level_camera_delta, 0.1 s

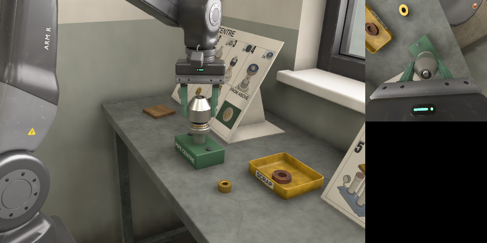R 40 301 775, 0 100 0, -100 0 5, 58. Base. Camera 425, 0 39 92, 100 0 0

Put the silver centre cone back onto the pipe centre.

R501505500500500500490 B500500500
